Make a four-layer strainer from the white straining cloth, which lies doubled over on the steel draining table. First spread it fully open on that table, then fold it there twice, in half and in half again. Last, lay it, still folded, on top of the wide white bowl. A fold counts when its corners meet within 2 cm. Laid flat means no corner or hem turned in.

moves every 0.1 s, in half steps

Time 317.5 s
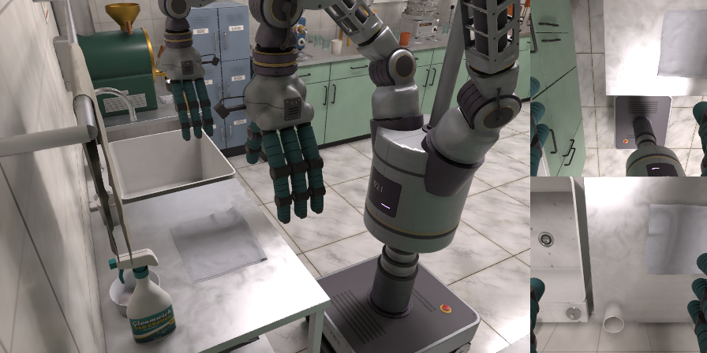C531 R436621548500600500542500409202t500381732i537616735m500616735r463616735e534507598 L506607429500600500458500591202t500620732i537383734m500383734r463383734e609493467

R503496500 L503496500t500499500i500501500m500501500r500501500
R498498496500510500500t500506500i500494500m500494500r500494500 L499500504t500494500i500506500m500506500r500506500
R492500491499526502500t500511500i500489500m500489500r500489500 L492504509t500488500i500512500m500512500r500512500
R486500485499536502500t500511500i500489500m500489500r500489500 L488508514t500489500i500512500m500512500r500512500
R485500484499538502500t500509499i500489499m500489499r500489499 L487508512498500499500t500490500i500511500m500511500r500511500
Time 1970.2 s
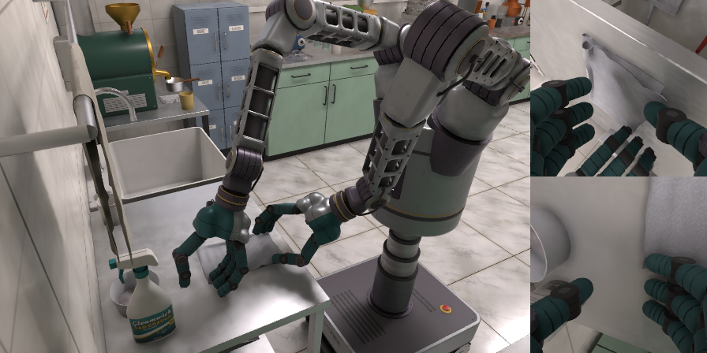C531 R458695439466590475584542536070t500450732i537548735m500548734r463548734e520539535 L506694475423563514540563433069t500550732i537452734m500452734r463452734e581535425

L506500505
L506500505
L505498507
L503498505t500503500
Ri500506501 L503498505
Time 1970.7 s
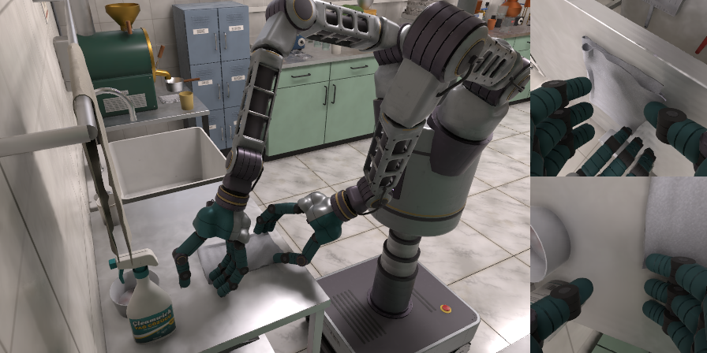C531 R458695439466590475584542536070t500450732i537548735m500548734r463548734e520539535 L507694476423563514539563433069t500550732i537452734m500452734r463452734e581535425

hold
Lt500503501
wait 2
L505500504
L506500505
L506500505
L505500507
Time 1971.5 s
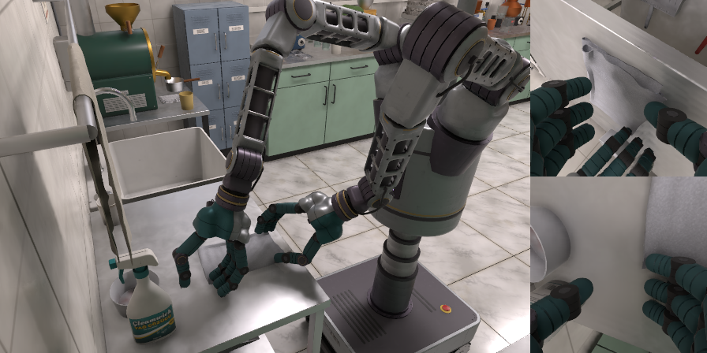C531 R458695439466590475584542536070t500450732i537548734m500548734r463548734e520539535 L508694477423563514539563433070t500550732i537452734m500452734r463452734e581535425

L505500507
L505500507
hold
hold
hold
L503496505
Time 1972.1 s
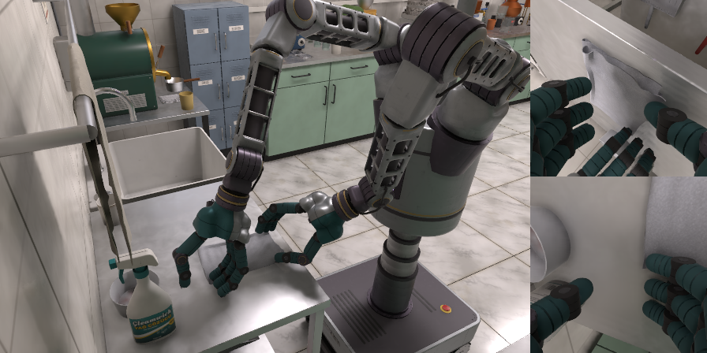C531 R458695439466590475584542535070t500450732i537548734m500548734r463548734e520539535 L508694477423563514539563433070t500550732i537452734m500452734r463452734e581535425

L503492505
L502488504t500503500
L500484503
Ri500506502 L497482500t500499500
L494480498
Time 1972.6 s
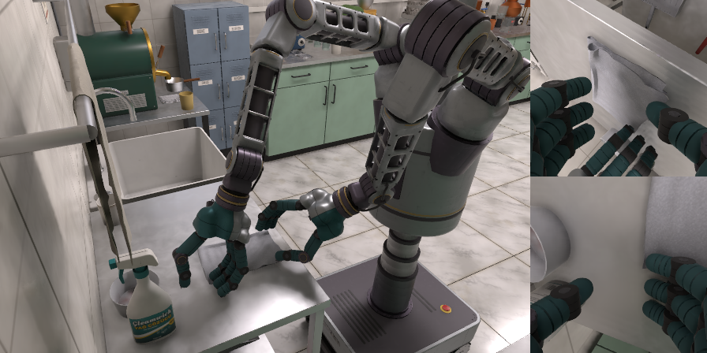C531 R458695439466590475584542535070t500450732i537548735m500548734r463548734e520539535 L509691477423563514540563433072t500553732i537452734m500452734r463452734e582533426

L491482495t500498500
L491486495
L494490498
Ri500506501
hold
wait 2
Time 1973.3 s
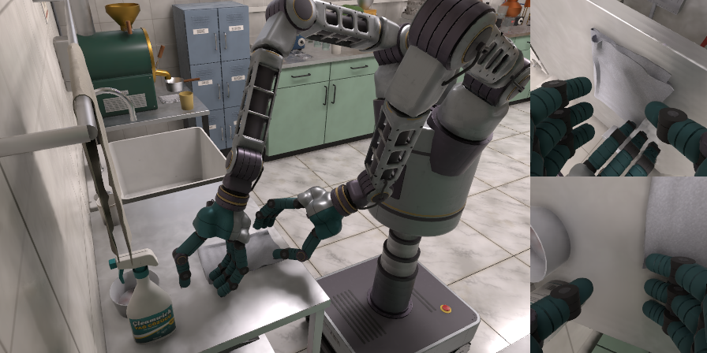C531 R458695439466590475584542536070t500450732i537548735m500548734r463548734e520539535 L507689476423563514540563433071t500551732i537452734m500452734r463452734e583530426

hold
L500498503
L499498504
hold
L500496503
hold
L502496501
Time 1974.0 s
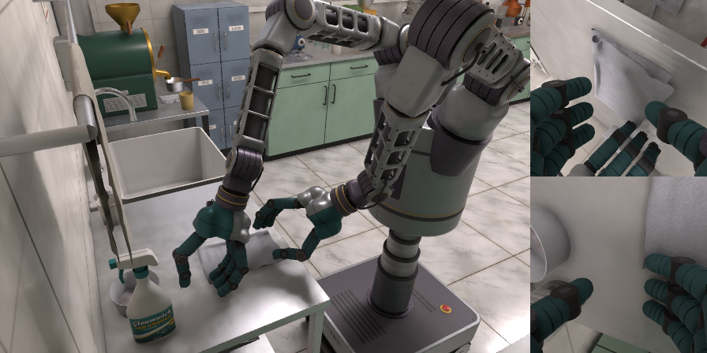C531 R458695439466590475584542535070t500450732i537548735m500548734r463548734e520539535 L507689476423563514539563433071t500551732i537452734m500452734r463452734e583530426

R500500503 L503494500
R500496503 L505490494
R502494504 L509488487
R502490504 L513484479
R503484503 L518480468
